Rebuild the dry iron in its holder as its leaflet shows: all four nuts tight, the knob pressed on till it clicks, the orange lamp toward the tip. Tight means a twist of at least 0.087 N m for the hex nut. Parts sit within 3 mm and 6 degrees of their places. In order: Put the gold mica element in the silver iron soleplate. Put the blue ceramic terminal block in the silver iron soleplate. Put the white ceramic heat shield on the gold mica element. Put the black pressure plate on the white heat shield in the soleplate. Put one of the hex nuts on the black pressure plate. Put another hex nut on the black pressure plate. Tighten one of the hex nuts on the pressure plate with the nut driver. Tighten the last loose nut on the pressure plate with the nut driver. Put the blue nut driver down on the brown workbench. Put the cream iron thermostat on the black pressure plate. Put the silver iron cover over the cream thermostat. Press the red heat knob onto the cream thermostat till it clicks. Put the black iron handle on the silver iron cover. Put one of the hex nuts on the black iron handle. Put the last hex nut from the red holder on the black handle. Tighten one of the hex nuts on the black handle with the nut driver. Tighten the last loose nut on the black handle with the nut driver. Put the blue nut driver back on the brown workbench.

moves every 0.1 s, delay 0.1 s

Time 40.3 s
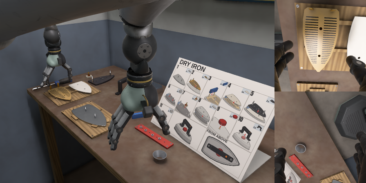C525 R498589375500600500404500474126t500425645i523574647m500574647r477574647e506490307 L396615527500600500577500564099t500559645i523443646m500443646r477400632e333507512

L499527500500499500500e509516502
L499523500
L499517499
L499511499
L499508499
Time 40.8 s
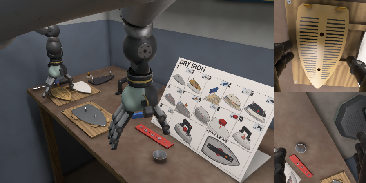C525 R498590375500600500404500474126t500425645i523574647m500574647r477574647e506490308 L396629528500600500576500565099t500559645i523443646m500443646r477400632e337514512

hold
L499500499
Lt500498500i500502500m500502500r500497497
Lt500495500i500506500m500506500
Lt500491500i500509500m500509500
Lt500490500i500506500m500506500r500497497
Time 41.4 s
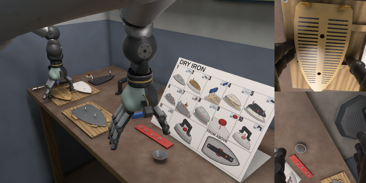C525 R498590375500600500404500474126t500425645i523574647m500574647r477574647e506490308 L396631528500600500576500565096t500558645i523444646m500444646r477400632e337515512

Li500506500m500505500
Lt500503500i500502500m500502500r500497497
Lt500503500i500504500m500503500r500499499
Lt500499500i500506500m500504500r500501500
Lt500496500m500505500r500501501
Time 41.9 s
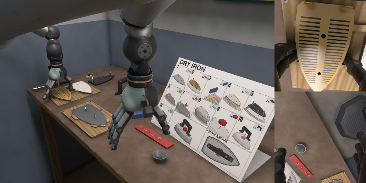C525 R498590375500600500404500474126t500425645i523574647m500574647r477574647e506490308 L396631528500600500576500565086t500554645i523450646m500451646r477402633e337515512

Lt500495500
Lr500499499
hold
hold
Lr500502501
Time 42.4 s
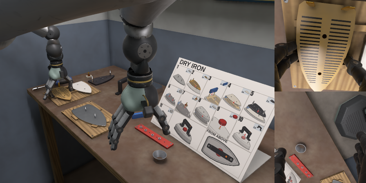C525 R498590375500600500404500474126t500425645i523574647m500574647r477574647e506490308 L396631528500600500576500565084t500554645i523451646m500453646r477404635e337515512

L499499500r500503502
Lr500504503
hold
hold
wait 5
L500496499
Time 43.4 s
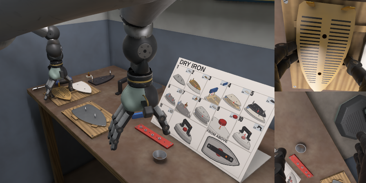C525 R498590375500600500404500474126t500425645i523574647m500574647r477574647e506490308 L395631528500600500576500565084t500554645i523451646m500453646r477408638e337515512

L500493500
L500491500
L500491499
L500491499
L500491499
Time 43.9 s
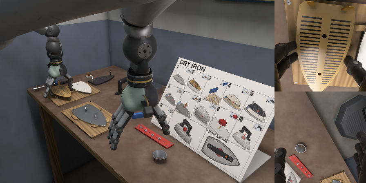C525 R498590375500600500404500474126t500425645i523574647m500574647r477574647e506490308 L396628528500600500576500565084t500554645i523451646m500453646r477408638e336514512

hold
hold
hold
L500489499
L503479496
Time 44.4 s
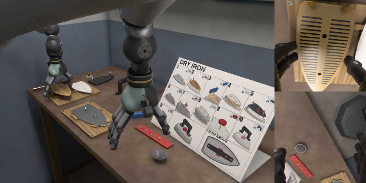C525 R498590375500600500404500474126t500425645i523574647m500574647r477574647e506490308 L396626528500600500576500565084t500554645i523451646m500453646r477408638e336514512

L511475485
L520478474
L529486468500499500500e524494503
L533495464e533495504
L533499463501499501500
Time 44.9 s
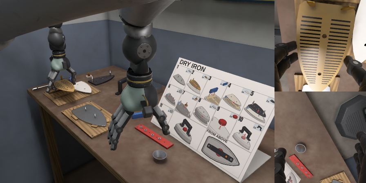C525 R498590375500600500404500474126t500425645i523574647m500574647r477574647e506490308 L406616516500600500575500566084t500554645i523451646m500453646r477408638e339510513

L532499462
L531499461
L531499460
L532500460
L533500460500499499500
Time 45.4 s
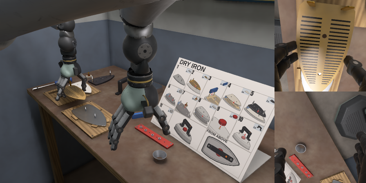C525 R498590375500600500404500474126t500425645i523574647m500574647r477574647e506490308 L423616495499600501575500567084t500554645i523451646m500453646r477408638e359510513

L533500460e545502491
L532500461501499500500
L529501464
L526504468
L516508480
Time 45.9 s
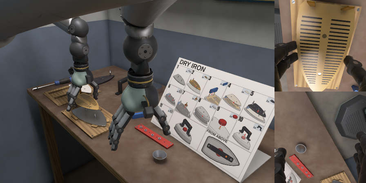C525 R498590375500600500404500474126t500425645i523574647m500574647r477574647e506490308 L441617474499600502574499568084t500554645i523451646m500453646r477408638e383513507

L506512490
L501508498
hold
hold
hold
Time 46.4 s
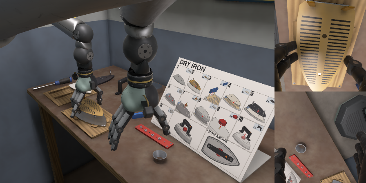C525 R498590375500600500404500474126t500425645i523574647m500574647r477574647e506490308 L444621470499600502574499568084t500554645i523451646m500453646r477408638e389516504

hold
hold
hold
L498499501
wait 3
L500504500501500500500
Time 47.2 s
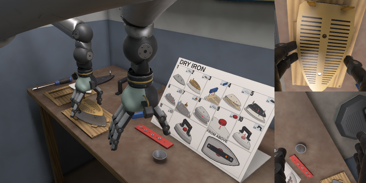C525 R498590375500600500404500474126t500425645i523574647m500574647r477574647e506490308 L444621471500600502574499568084t500554645i523451646m500453646r477408638e389516504

L501508500
L500507500501499500500
L500505500
hold
hold
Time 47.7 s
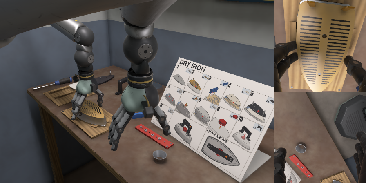C525 R498590375500600500404500474126t500425645i523574647m500574647r477574647e506490308 L445624471499600504573498568083t500554645i523451646m500453646r477408638e390518503

hold
hold
L499500499500501500500
L499501499
L499503499
L499503500
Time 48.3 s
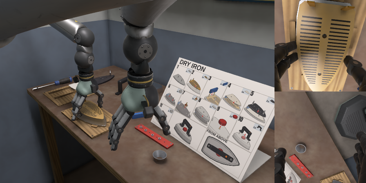C525 R498590375500600500404500474126t500425645i523574647m500574647r477574647e506490308 L445625470499600504574498568083t500554645i523451646m500453646r477408638e391518503

L499503500
L499505500
L499506500
L499504500
hold
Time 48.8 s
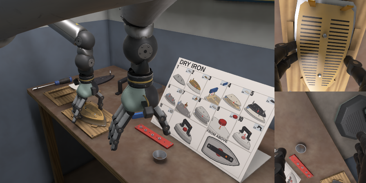C525 R498590375500600500404500474126t500425645i523574647m500574647r477574647e506490308 L445627470499600503574498568083t500554645i523451646m500453646r477408638e391520502

hold
Lt500497500i500503500m500502500
Lt500499500i500501500m500501500
Lt500501500i500499500m500499500
hold
Lt500501500i500499500m500498500
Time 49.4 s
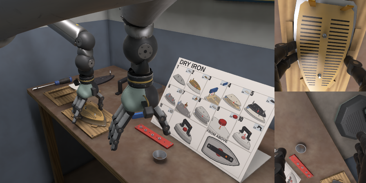C525 R498590375500600500404500474126t500425645i523574647m500574647r477574647e506490308 L445628470499600503574498568084t500554645i523451646m500453646r477408638e391520502

Lt500501500i500499500m500498500
Lt500504500i500497500m500496500
Lt500506500i500493500m500490500r500497497
Lt500506500i500492500r500493495
Lt500503500r500491493
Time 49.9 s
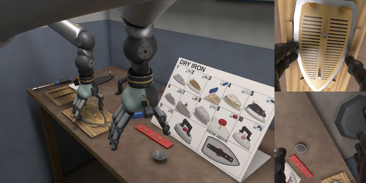C525 R498590375500600500404500474126t500425645i523574647m500574647r477574647e506490308 L445628470499600503574498568091t500557645i523448646m500448646r477408637e391520502

Lt500501500
Lr500497497
Lr500496497
hold
L499498500
L498490500499500499500
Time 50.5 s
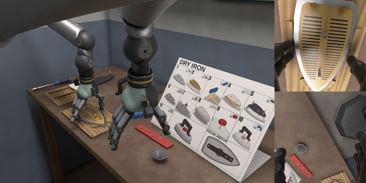C525 R498590375500600500404500474126t500425645i523574647m500574647r477574647e506490308 L445628470499600503574498568100t500560645i523442646m500442646r477399631e391520502

L498481500e495488504
L499473500498500500500e495483504
L499470498498500500500e496481503
L499473499498500500500e496484503
L498482499
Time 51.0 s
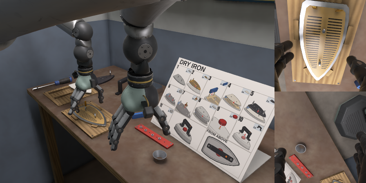C525 R498590375500600500404500474126t500425645i523574647m500574647r477574647e506490308 L445617470500600501574499568100t500560645i523442646m500442646r477397629e389513504

L499490500
hold
hold
hold
Lm500499500r500502501
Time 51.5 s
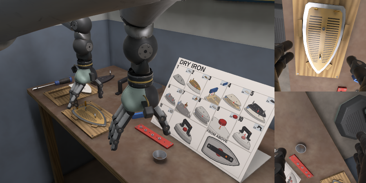C525 R498590375500600500404500474126t500425645i523574647m500574647r477574647e506490308 L445612470500600500574500568100t500560645i523442646m500442646r477397629e388511505

Lt500505501i500495501m500495501r500508507
Lt500509501i500490501m500489501r500518513
Lt500513500i500491501m500487500r500524515
Lt500509501i500489500m500489500r500521512
Lt500507499r500513506
Lm500498500
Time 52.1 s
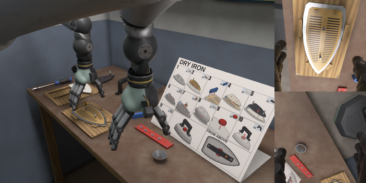C525 R498590375500600500404500474126t500425645i523574647m500574647r477574647e506490308 L445612470500600500574500568126t500573646i523428647m500427647r477422645e388511505

Lt500502499r500503501
hold
L504500500500496499500t500497500i500504500m500503500r500504500
L514500501500490499500t500493500i500507500m500507500r500507500
L526501502500483500500t500490500i500510500m500510500r500510500
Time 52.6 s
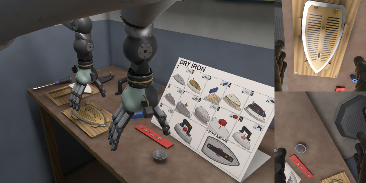C525 R498590375500600500404500474126t500425645i523574647m500574647r477574647e506490308 L446612470501600500571500571126t500573645i523428647m500428647r477428647e388511505

L538503502500476500500t500490500i500510500m500510500r500510500
L546504501500471500500t500491500i500510500m500510500r500511500e538505478
L549503501500468500500t500493500i500510500m500510500r500511500e541501473
L549502501501468499500t500494499i500510499m500511499r500511499e539504470
L549502502501467499500t500494499i500510499m500511499r500511499e538509466
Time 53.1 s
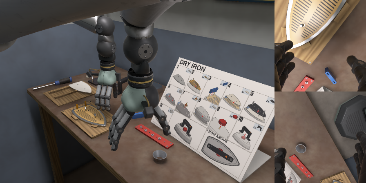C525 R498590375500600500404500474126t500425645i523574647m500574647r477574647e506491308 L470614471500600500527500596099t500560646i523444647m500444647r477445647e404513495

L547502502500468499500t500493500i500510500m500511500r500511500e537505461
L544502503500471499500t500492500i500510500m500511501r500511501
L537501503501476499500t500491500i500511500m500511501r500512501
L525503502501483500500t500491500i500512500m500512500r500512500
L514501502501489499500t500490500i500512500m500512500r500512500
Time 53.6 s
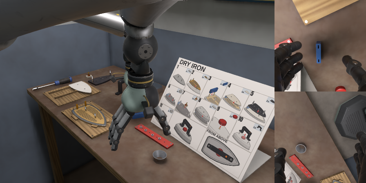C525 R498590375500600500404500474126t500425645i523574647m500574647r477574647e506490308 L494616471500600500475500597073t500550645i523459647m500460647r477461647e423517473

L505499501t500490500i500512500m500512500r500512500
Lt500490500i500510500m500505500r500505500
Lt500490500i500505500m500505500r500505500
Lt500490500i500504500m500503500
Lt500489500
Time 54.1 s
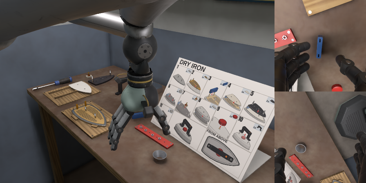C525 R498590375500600500404500474126t500425645i523574647m500574647r477574647e506490308 L497616472500600501468499595047t500537645i523473647m500472647r477473647e426520467

Lt500498499i500503499m500503499r500502499
L497499499t500497499m500503499r500502499
Lt500497500i500501500m500501500r500501500
L497499500t500498500
Lt500497499i500501500m500501500r500501500
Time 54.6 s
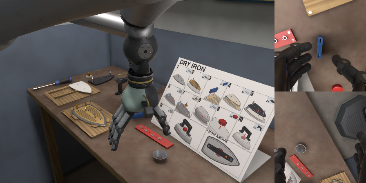C525 R498590375500600500404500474126t500425645i523574647m500574647r477574647e506490308 L496616472500600501468499595037t500530645i523476646m500476647r477476646e426519467

Lt500499500i500499500m500499500r500499500
L498500500t500499500i500499500m500500499r500499500
L500508500t500496500i500502500m500502500r500502500
L502517501499501500500t500491498i500505499m500505499r500505499
L501520501t500487496i500507498m500507498r500507498
L500520500t500501500i500498500m500498500r500498500
